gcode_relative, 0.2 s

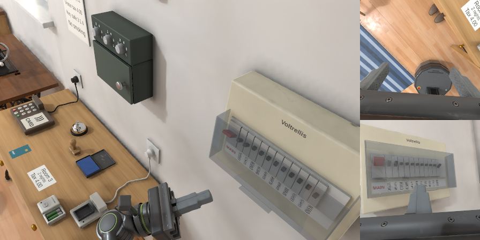R 393 -654 1300, 21 -88 42, -97 -23 0, 0. L 641 234 1095, 0 0 -100, 0 -100 0, 110. Camera 32 -595 1801, 77 2 -64, 7 -100 6

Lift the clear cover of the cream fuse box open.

T1 G91 G1 X12.1 Y-27.6 Z-22.2 A0.0 B0.0 C0.0 S0.4
